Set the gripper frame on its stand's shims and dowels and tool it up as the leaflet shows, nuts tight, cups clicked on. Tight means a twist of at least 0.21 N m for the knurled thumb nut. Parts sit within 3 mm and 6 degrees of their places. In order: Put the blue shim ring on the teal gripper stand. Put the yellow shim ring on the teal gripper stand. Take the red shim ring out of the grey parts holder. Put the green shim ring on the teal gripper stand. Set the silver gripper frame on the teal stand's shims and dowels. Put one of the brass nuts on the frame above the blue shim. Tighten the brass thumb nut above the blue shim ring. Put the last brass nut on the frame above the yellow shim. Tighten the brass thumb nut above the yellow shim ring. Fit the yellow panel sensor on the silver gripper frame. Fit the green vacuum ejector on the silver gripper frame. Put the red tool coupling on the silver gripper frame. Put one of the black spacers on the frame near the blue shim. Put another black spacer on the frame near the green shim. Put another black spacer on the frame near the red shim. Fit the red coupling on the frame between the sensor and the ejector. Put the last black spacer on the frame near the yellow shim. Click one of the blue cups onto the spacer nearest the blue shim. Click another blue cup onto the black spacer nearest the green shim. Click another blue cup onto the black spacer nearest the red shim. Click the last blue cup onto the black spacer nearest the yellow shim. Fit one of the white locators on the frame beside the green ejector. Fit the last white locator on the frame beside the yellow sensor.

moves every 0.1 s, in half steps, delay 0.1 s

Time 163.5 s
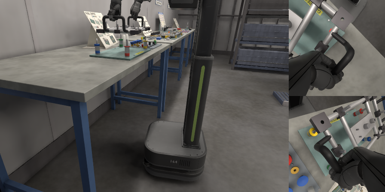C524 R486502616476582553482550415000t514537602i520541605m505536602r492536547l482535542e546449668 L462501499466548420490413452000t514457601i520453605m505459602r491464547l481465542e479415464

hold
hold
hold
L506494503
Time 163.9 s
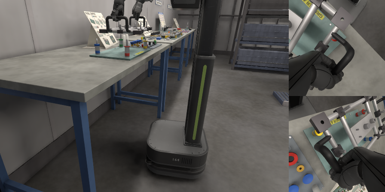C524 R487502617476581553482550415000t514537602i520541605m505536602r492536547l482535542e547449669 L463501500466549420490413451000t514457601i520453605m505459602r491464547l481465542e480415465

hold
hold
Rt501529482m498489493 Lt500473481i495523488
hold
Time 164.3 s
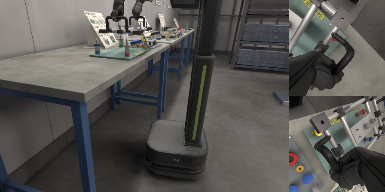C524 R487502618476581553482550415000t514537602i520541605m505536602r492536547l482535542e548449669 L464501500466549420490413452000t514457601i520453605m505459602r491464547l481465542e480415466

hold
R487492496500492500500 L520494497503492500500
R469492500500482500500 L540494497503482500500
R445492502500470500500 L566492495500470500500e504480516
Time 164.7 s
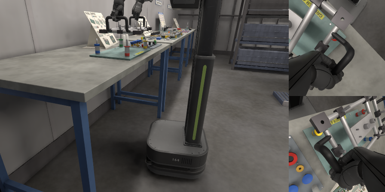C524 R486502617476581553483550415000t514537602i520541605m505536602r492536547l482535542e548449669 L464501500467549419491413451000t514457601i520453605m505459602r491464547l481465542e480415465

R426492500500460500500 L582492497500462500500e506474528
R415492495499454501500 L592492501500456500500e503476528
R411492490499452501500 L598492507501452499500e500488523
R411492482499452501500 L598492512501452499500e497494523
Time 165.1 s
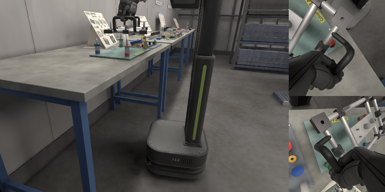C524 R474503618466582546501550413000t514537602i520541605m505536602r492536547l482535542e541449668 L476501499483549414501413451000t514457601i520453605m505459602r491464547l481465542e481411468

R412490475499452501500 L598492518501452499500e496498530
R415490469499452501500 L593492525501452499500e493502533
R416490462500452503500 L592492532501452499500e492502537
R419492456501452501500 L591492539500450497500e489504542
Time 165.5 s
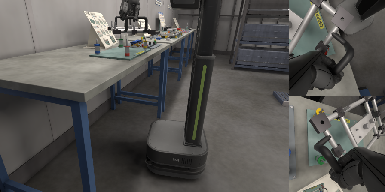C524 R458503615455582534526549417000t513537602i520541605m505536602r492536547l482535542e528450663 L493501501508549413515413453000t514457601i520453605m505459602r491464547l481465542e480410472

R422492451501452501500 L588494545501450499500e490502544
R426492444499452501500e418492441 L584494549501450499500e492506548
R430490439499452501500e421488435 L581494555501452499500e490508547
R435490432499452501500e422478428 L575492561501452499500e487518544
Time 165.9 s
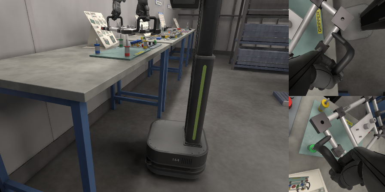C524 R443503608447582520548549427000t513537602i520541605m505536602r492536547l482535542e515450654 L509501508533548419527413459000t514457601i520453605m505459602r491464547l481465542e478411481

R439488428500452503500e423480421 L572492566501452499500
R443490424500452503500e429478415 L565492570501450499500e489524545
R449490421499452501500e432478410 L561494575501450499500t499473482e489526545
R454490418499452501500e436478405 L554494579501450499500
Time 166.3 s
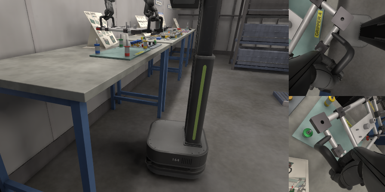C524 R431503596444582504567548443000t513537602i520541605m505536602r492536547l482535542e502447642 L522500519554548431537413469000t514457601i520453605m505459602r491464547l481465542e476413490

R460492415500452503500 L548498582503452500500
R469510418500456503500t500529483i492477486e450500400 L540514579503456500500e495532551
R477532427501462501500e459518408 L531536571503460500500e485560541
R488558449501474501500e471534429 L520560548e473592524
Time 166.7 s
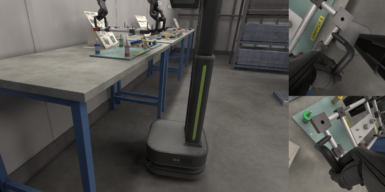C524 R422504582445582487580548464000t513537602i520541605m505535602r492536547l482535542e492445626 L531501533571547448544412480000t513457602i520453605m505459602r491464547l481465542e475417499

R498576473e486544458 L509578525503486500500e470608510
R504586490e494548475 L504590510e473620499
R508588497e497552477 L504592504e482622490
R510578499e499554479 L504582501501498501500e487614484
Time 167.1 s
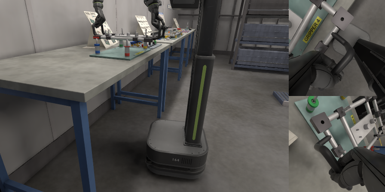C524 R419520576446582481583548473000t513537602i520541605m505535603r492536547l482535542e489454616 L533516539577547457545412485000t513457602i520453605m505459602r491464547l481465542e469440503

R510566499 L503570500e494596480
R508548497 L503552500e499572482
R508536497500500500500 L503538500e501554484
R508526497 L501528499e504544487
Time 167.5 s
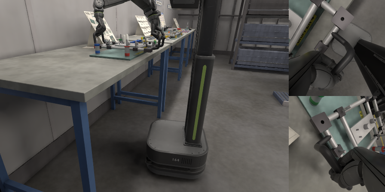C524 R420531576446582481583548473000t513537602i520541605m505535603r492536547l482535542e489460614 L534528540577546457545412486000t513457602i520453605m505459602r491464547l481465542e469452502

R508522497 L503524500e504536490
R508516497 L501520501
R507514499 L500516500
R507506499 L500508500
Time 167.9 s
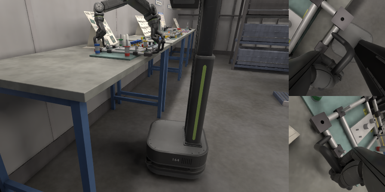C524 R420537576446582481583548473000t513537602i520541605m505535603r492536547l482535542e489464612 L534533540577547457545412486000t513457602i520453605m505459602r491464547l481465542e470460500

Lt498473481m499511493
R507504499
Rt500530482m499491494
hold
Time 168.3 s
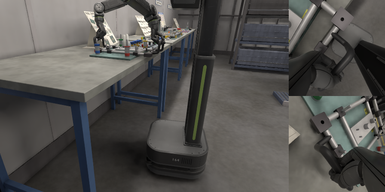C524 R420537576446582481583548473000t513536602i520540604m505534602r492536547l482535542e489464611 L534534540577547457546412485000t513458602i520455604m505460602r491464547l481465542e470460500

R506508497t499523488i494484491m499494496 L501506499t499478487i496515492m499507496
Rt499508497i498495498m500498499 Lt499492497i499505498m500502499
Rt500499500i500501500m500501500 Lt499500500i500499500m500499500
Rt500498500i500502500m500502500 Lt499500500i500498500m499498500
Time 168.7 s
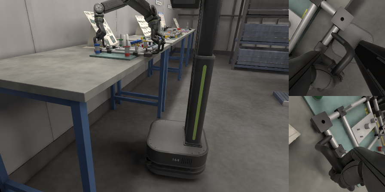C524 R420538576446582481583548473000t513536603i520540605m505534602r492536547l482535542e489465610 L534535540577548458546412485000t514460602i521455604m505461602r491464547l481465542e470461500

Rt500498500i500502499m500503500 Lt499501499i500498500m500497500
Rt499498500i500502500m500504501 Lt499501500i500498500m500496501
Rt499494500i501507500m501509501r500499501l500500501 Lt499506500i500495500m500491501r500501501l500500501
Rt498484501i501512501m501515502r500497503 Lt498517502i500489501m500484503
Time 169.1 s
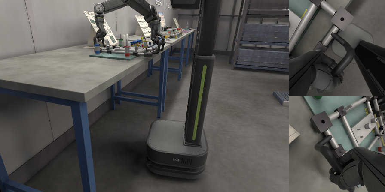C524 R420538576446582481583548473000t514534603i520543604m504535602r492536547l482535542e489465610 L534535540577548457546413485000t514462602i521453605m505460601r491464547l481465542e470461500

Rt498477501i501517501m501523503r500499505l500499503 Lt498523501i499487501m500482503r500502505l500501503
Rt499485501i500513500r500499504l501497504 Lt499517501r500501504l501502505
Rt500495501i499508500m500512502l501498505 Lt500508501m500493501l501501504
Rt500503501r500501503l500500503 Lr500499503l500500502
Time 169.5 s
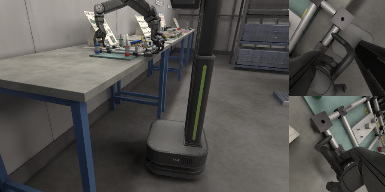C524 R420539576446582481583548473030t512514604i521558605m506557605r492534551l482534545e489465610 L534535540577548457546412485028t512482604i520440606m505442605r491466551l481466545e470461500

Rr500501503l500500502 Lm500498500r500499503l500500501
Rt500502500m500501500 Lt500499500r500500502l500500501
R506496500l500500501 L500498500r500500502
R510490501r500500501l500500501 L494494503l501500501
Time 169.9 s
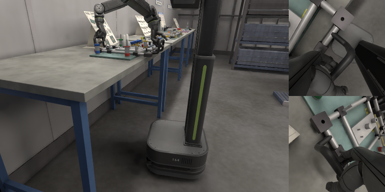C524 R420539576446582481583548473032t512517605i520561605m506561606r492534554l482533549e489465610 L534535540577547457546412485032t513483605i520439606m505438605r491465554l481467548e470461500

R516478504r500499501 L486488509r500501501
R524464507 L473480516
R531452511 L462474521l500500501
R534452511500504500500 L462474521500502500500
